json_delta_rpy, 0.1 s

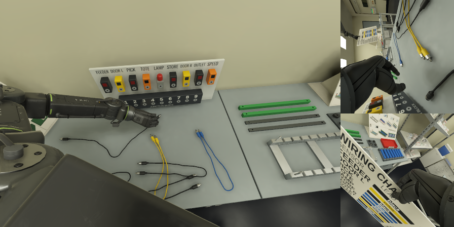R 288 -727 1273, -16 11 -98, 83 -52 -19, 0, tips 12 33 104, 18 43 105, 4 43 104, -11 41 101, -23 41 92. L 442 247 942, 70 -25 -67, 30 95 -4, 14, tips 13 -21 104, 13 -58 106, 6 -37 62, -8 -34 56, -18 -33 50. Base. Head 23 54. Camera 118 26 1534, 53 23 -81, 39 -92 0

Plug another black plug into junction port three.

{"left": {"position": {"x": 11.2, "y": 6.4, "z": -9.2}}}
